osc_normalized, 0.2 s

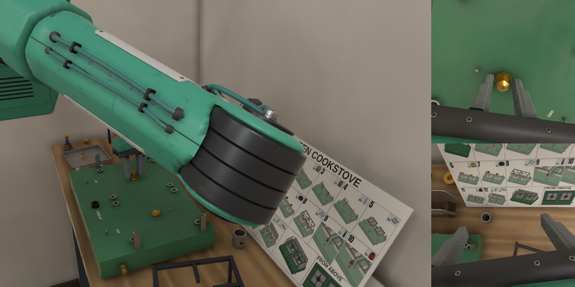R 480 -253 276, 54 7 -84, 13 -99 0, 110. L 364 198 85, -1 -1 -100, -98 -19 1, 29. Base. Camera 32 -901 717, 45 79 -42, 87 -48 3

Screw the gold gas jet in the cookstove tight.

[0.000, 0.000, 0.000, 0.000, 0.000, 0.000, -1.00, 0.000, -0.002, -0.004, 0.000, 0.000, 0.000, 0.60, 0.000, 0.000, 0.000]
